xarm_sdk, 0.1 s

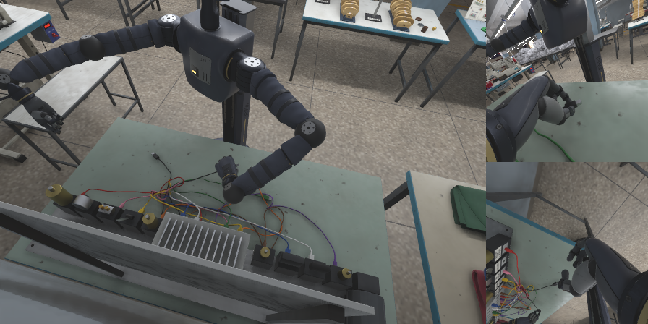R 656 -242 154, -24 91 -34, 9 -33 -94, 10, tips 18 29 107, 18 65 108, 6 43 74, -10 41 66, -22 40 59. L 278 328 53, -45 -23 -87, 36 84 -41, 0, tips 17 -35 124, 17 -57 125, 6 -45 63, -10 -42 56, -22 -41 51. Base. Camera 684 677 862, -46 -34 -82, -65 76 5
right.set_servo_cartesian([656.5, -242.2, 153.5, -109.8, -0.1, 14.6])
right.set_gripper_position(93)
right.move_thumb(17.7, 28.6, 106.6)
right.move_index(17.9, 65.0, 107.9)
right.move_middle(6.0, 43.2, 74.2)
right.move_ring(-10.1, 40.5, 65.8)
right.move_little(-21.7, 39.6, 59.4)
left.set_servo_cartesian([277.6, 327.6, 53.4, -154.7, -17.0, 149.0])
left.set_gripper_position(4)
left.move_thumb(16.7, -35.4, 123.5)
left.move_index(17.3, -57.0, 125.2)
left.move_middle(6.3, -44.7, 63.2)
left.move_ring(-9.8, -42.5, 56.2)
left.move_little(-21.7, -41.4, 51.1)
base.move(0.0, 0.0, 0.0)

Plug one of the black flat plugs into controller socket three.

right.set_servo_cartesian([656.2, -242.0, 153.7, -109.9, -0.2, 14.6])
right.move_thumb(17.4, 28.3, 106.1)
right.move_index(17.9, 65.6, 107.9)
right.move_middle(5.9, 43.5, 73.9)
right.move_ring(-10.0, 40.5, 65.9)
right.move_little(-21.6, 39.6, 59.5)
left.set_servo_cartesian([278.2, 326.7, 51.3, -154.7, -17.0, 149.0])
left.set_gripper_position(0)
left.move_thumb(21.5, -59.7, 113.3)
left.move_index(20.0, -33.5, 113.9)
left.move_middle(6.3, -44.3, 63.2)
left.move_ring(-9.9, -42.7, 55.9)
left.move_little(-21.0, -40.5, 52.0)
